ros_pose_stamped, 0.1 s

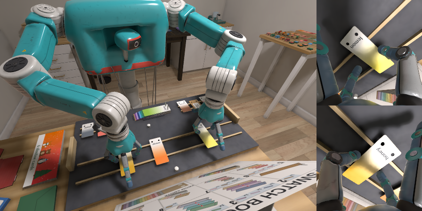R 538 -94 39, 0 0 -100, 0 100 0, 45, tips 0 -29 123, 91 0 113, 0 29 123, -96 0 108. L 531 214 59, 0 0 -100, 0 100 0, 45, tips 0 29 123, 96 0 109, 0 -29 123, -96 0 109. Base. Camera 825 -70 495, -72 23 -65, 31 95 -1
right_pose: {position: {x: 0.5381, y: -0.0939, z: 0.0394}, orientation: {x: -0.001, y: -1.000, z: 0.001, w: 0.001}}
right_gripper: {position: 0.0448}
right_thumb: {thumb_x: 0.0000, thumb_y: -0.0292, thumb_z: 0.1230}
right_index: {index_x: 0.0907, index_y: 0.0000, index_z: 0.1133}
right_middle: {middle_x: 0.0000, middle_y: 0.0290, middle_z: 0.1229}
right_ring: {ring_x: -0.0963, ring_y: 0.0000, ring_z: 0.1085}
left_pose: {position: {x: 0.5309, y: 0.2136, z: 0.0592}, orientation: {x: -0.002, y: 1.000, z: 0.001, w: 0.001}}
left_gripper: {position: 0.0450}
left_thumb: {thumb_x: 0.0000, thumb_y: 0.0290, thumb_z: 0.1234}
left_index: {index_x: 0.0960, index_y: 0.0000, index_z: 0.1088}
left_middle: {middle_x: 0.0000, middle_y: -0.0294, middle_z: 0.1231}
left_ring: {ring_x: -0.0957, ring_y: 0.0000, ring_z: 0.1089}
base: {forward: 0.0000, left: 0.0000, turn_left: 0.000}

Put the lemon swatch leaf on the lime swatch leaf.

right_gripper: {position: 0.0453}
right_thumb: {thumb_x: 0.0000, thumb_y: -0.0293, thumb_z: 0.1231}
right_index: {index_x: 0.0937, index_y: 0.0000, index_z: 0.1104}
right_middle: {middle_x: 0.0000, middle_y: 0.0292, middle_z: 0.1229}
right_ring: {ring_x: -0.0964, ring_y: 0.0000, ring_z: 0.1087}
left_pose: {position: {x: 0.5308, y: 0.2135, z: 0.0576}, orientation: {x: -0.001, y: 1.000, z: 0.001, w: 0.000}}
left_thumb: {thumb_x: 0.0000, thumb_y: 0.0295, thumb_z: 0.1236}
left_index: {index_x: 0.0962, index_y: 0.0000, index_z: 0.1086}
left_middle: {middle_x: 0.0000, middle_y: -0.0292, middle_z: 0.1232}
left_ring: {ring_x: -0.0960, ring_y: 0.0000, ring_z: 0.1087}
base: {forward: -0.0001, left: 0.0000, turn_left: 0.000}
